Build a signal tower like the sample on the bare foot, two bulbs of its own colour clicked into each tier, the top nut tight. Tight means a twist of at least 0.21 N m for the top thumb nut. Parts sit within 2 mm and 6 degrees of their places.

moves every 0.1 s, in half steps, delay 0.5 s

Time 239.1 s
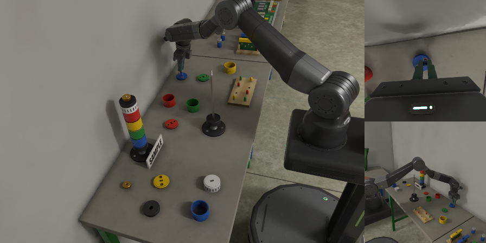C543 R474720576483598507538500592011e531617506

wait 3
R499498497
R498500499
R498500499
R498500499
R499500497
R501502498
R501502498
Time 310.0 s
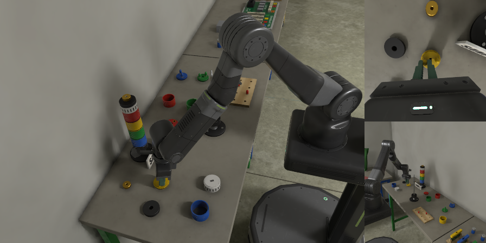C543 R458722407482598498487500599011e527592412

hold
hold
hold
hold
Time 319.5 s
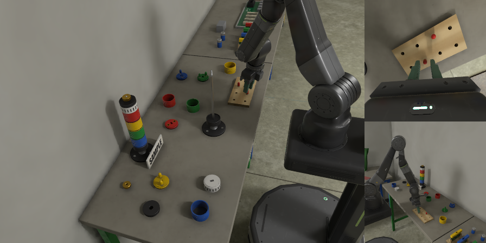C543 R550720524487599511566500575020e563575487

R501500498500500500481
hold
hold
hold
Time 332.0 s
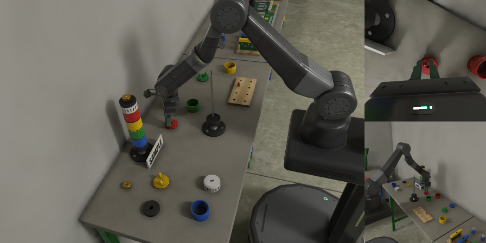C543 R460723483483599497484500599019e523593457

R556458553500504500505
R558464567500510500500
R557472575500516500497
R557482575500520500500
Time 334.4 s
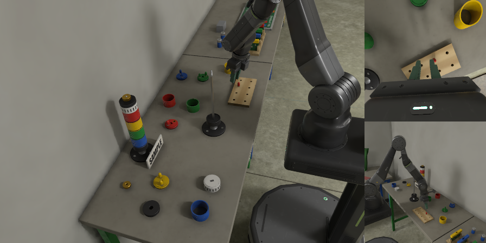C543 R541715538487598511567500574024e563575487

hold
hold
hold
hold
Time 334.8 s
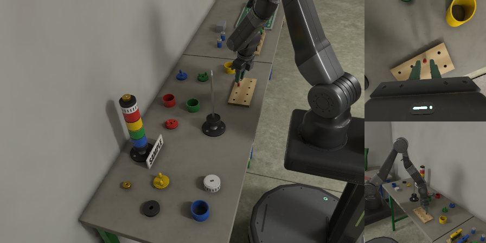C543 R543716540487598511567500575024e563577491

hold
R500498496
hold
hold
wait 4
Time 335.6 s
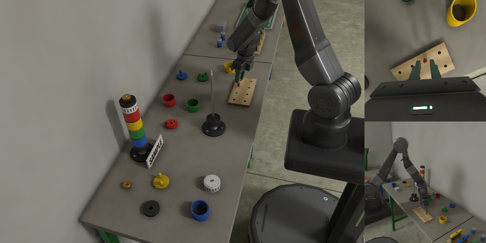C543 R542716540487598511566500575024e563577491

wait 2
R501502498
R501506498500500500503
R502512496
R502516496500500500497
R499520497
R498518499500500500492
R501514498
R503508499
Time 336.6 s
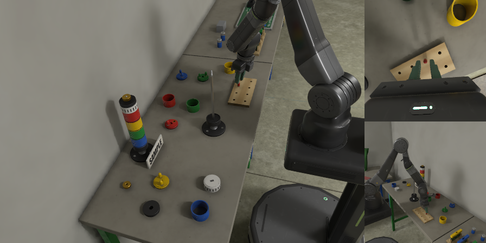C543 R542718540487598511567500575027e562578492

hold
hold
R499498497502500501481
hold
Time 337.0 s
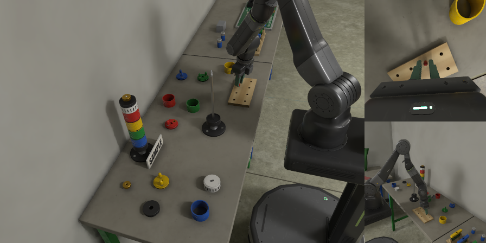C543 R542722540487599511566500575019e560581494

hold
hold
hold
hold
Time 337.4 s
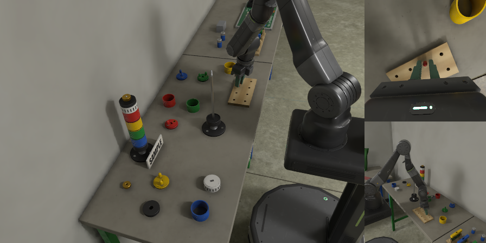C543 R542723540487598511567500575011e560581494

R503494497
R503490497
R502484496
R502478496
R500466496
R494456493
R470448485
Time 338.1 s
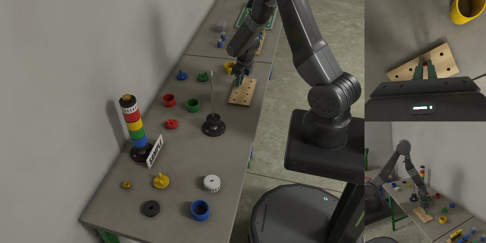C543 R542722540487598512566500575011e560580494

R442448473500498500500
R419464465500490500500
R409484463500480500500
R412494466498470499500
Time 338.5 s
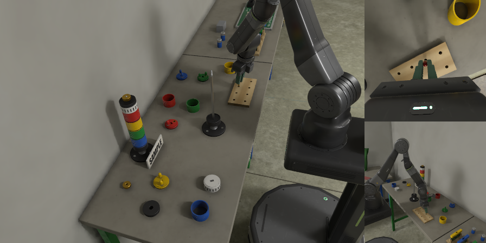C543 R542716539487598512566500575011e563576489

R420496468499466502500
R427498466499464502500
R431498463500464500500
R429498458499466502500
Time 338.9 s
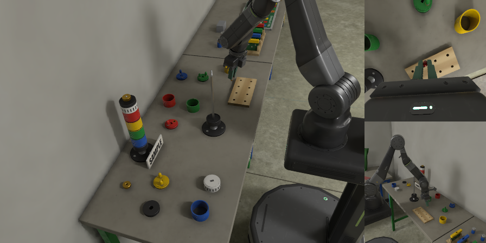C543 R526707533487598511560499580011e560573480

R427498451499466502500
R432498446500464500500
R436498442499464502500
R438500438499464502500
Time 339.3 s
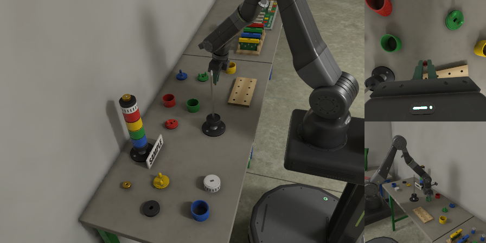C543 R510707527485599507540500592011e552576477

R437500434500466500500
R435500428499470502500
R433500427499474502500
R434508430500484500500
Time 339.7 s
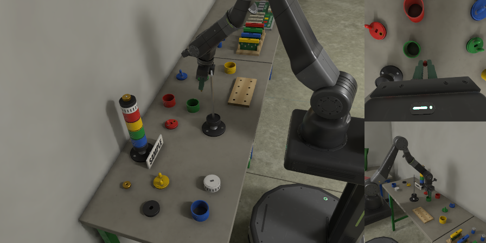C543 R495707516483599502514500599011e546578471

R437516435500494500500
R452524451499498502500
R472530470
R488530488
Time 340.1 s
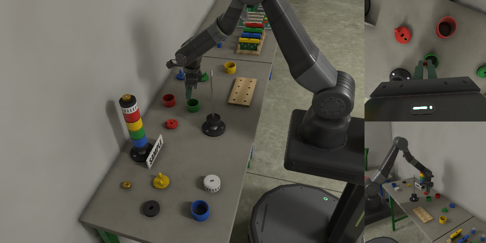C543 R480707501483598498489500599011e539580464

R499528497
R503524499
R503520499
R501514498
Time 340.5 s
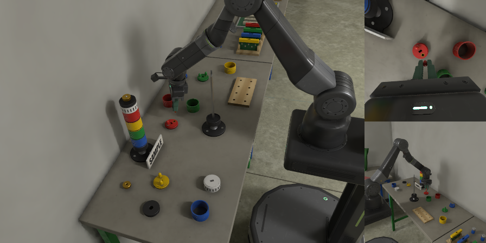C543 R468712488483598497484500599011e531585459

R502508501
R502504501
hold
hold
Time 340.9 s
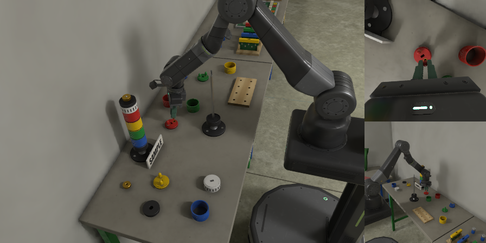C543 R467718487483598497484500599011e528589459

hold
hold
hold
R504498502
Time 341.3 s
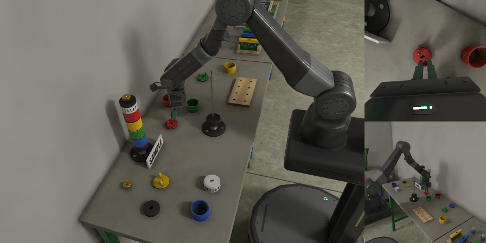C543 R466720488483598497484500599011e527590460

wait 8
R501500498
R501502498
R501502498
R501502498
hold
hold
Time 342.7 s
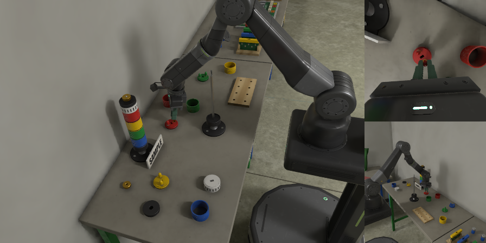C543 R467720488483598497484500599011e527590460

hold
hold
hold
hold
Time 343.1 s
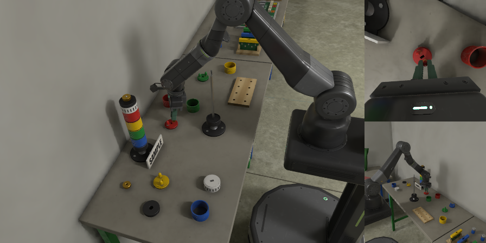C543 R466721487483598497484500599011e527590460

hold
hold
hold
R501500498
R501502498
R500504500
R500504500
R502504501
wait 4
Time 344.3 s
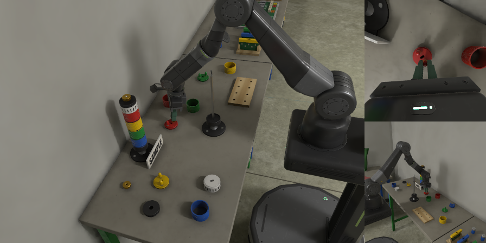C543 R466721487483598497484500599011e526590460

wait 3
R503504499
R502508501
R502510501
R503510499
R503510499
R501510498
R501510498
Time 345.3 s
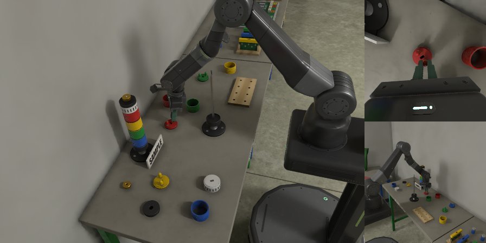C543 R466722487482598497484500599011e526591460

R501512498
hold
hold
hold
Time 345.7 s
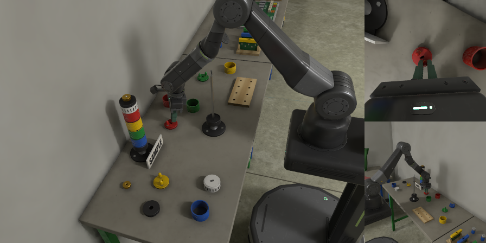C543 R466723487482598497484500599011e525591460

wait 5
R501508498
R501504498
R501500498
R501496498
R503494499
hold
R502496501
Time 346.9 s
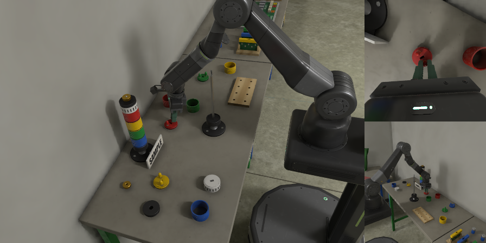C543 R466723487483598497484500599011e525591460

hold
hold
R503498499
hold
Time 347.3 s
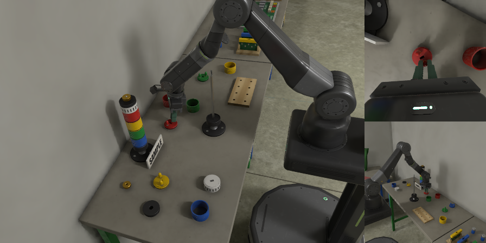C543 R466722487483598497484500599011e526591460

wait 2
R501502498
R501504498
R500504500
R502504501500500500514
R503502499500500500508
hold
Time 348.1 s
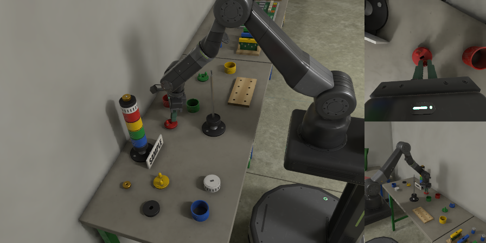C543 R466722487483598497484500599011e526591460

hold
hold
hold
hold
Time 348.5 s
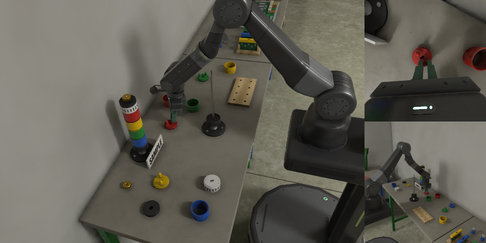C543 R466723487482598497484500599011e525591460

hold
R502486501
R504470502
R509450510500502500500
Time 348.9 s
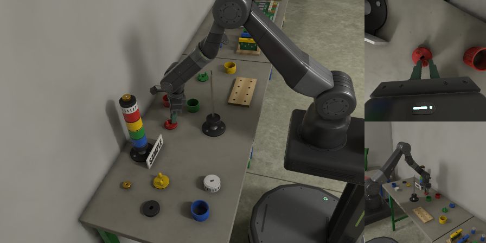C543 R466723487483598497484500599019e525592460

R513436525501504498500
R523434547501510494500
R533440565501518492500
R539452567500528491500
R540462559500532491500
R538472549499534493500
